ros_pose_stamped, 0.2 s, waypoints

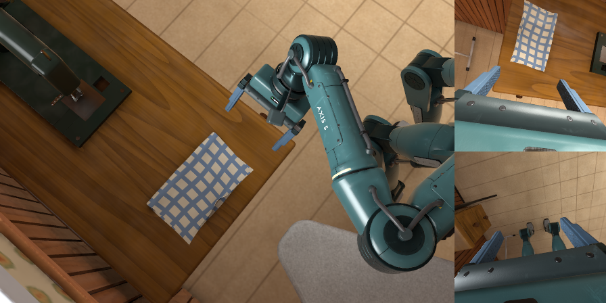R 480 10 1005, 0 0 -100, 0 -100 0, 110. L 384 469 911, 12 47 -87, 99 0 14, 110. Camera 272 683 1713, 14 -17 -98, -77 -64 0
right_pose: {position: {x: 0.4803, y: 0.0103, z: 1.0046}, orientation: {x: 1.000, y: -0.001, z: 0.000, w: 0.000}}
right_gripper: {position: 0.1100}
left_pose: {position: {x: 0.3835, y: 0.4691, z: 0.9110}, orientation: {x: -0.673, y: -0.696, z: -0.218, w: 0.124}}
left_gripper: {position: 0.1100}

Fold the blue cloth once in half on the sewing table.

finished: true
